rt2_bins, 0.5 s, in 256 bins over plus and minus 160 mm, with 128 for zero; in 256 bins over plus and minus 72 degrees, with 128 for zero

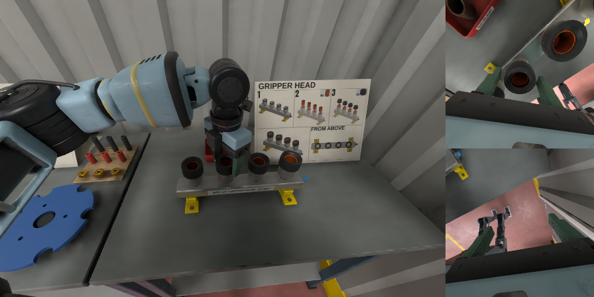R 331 -397 310, 0 0 -100, 0 -100 0, 110. L 495 37 145, 0 0 -100, -70 -72 0, 71. Base. Head 7 41. Camera 203 10 454, 74 9 -66, 12 -99 0

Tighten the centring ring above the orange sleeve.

0 128 128 128 128 128 128 0 128 128 128 128 128 128 125 128 128 128 128 128
